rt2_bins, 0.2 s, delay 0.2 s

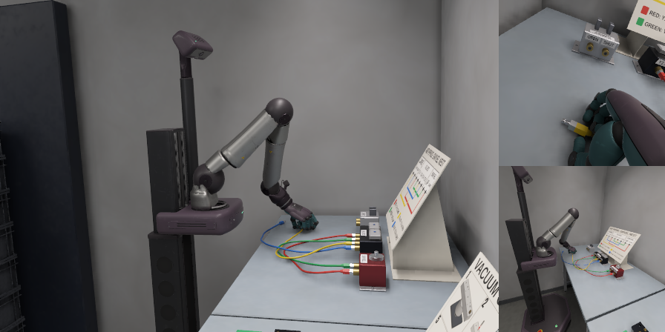R 374 251 -5, 6 30 -95, 98 -20 0, 14, tips 17 26 105, 17 68 107, 6 44 74, -10 40 66, -21 39 59. Base. Camera 602 -1560 510, -24 96 -13, 97 23 -5

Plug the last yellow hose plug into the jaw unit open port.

0 128 128 128 128 128 128 236 128 128 128 129 126 129 128 128 128 128 128 128 128 128 128 128 128 128
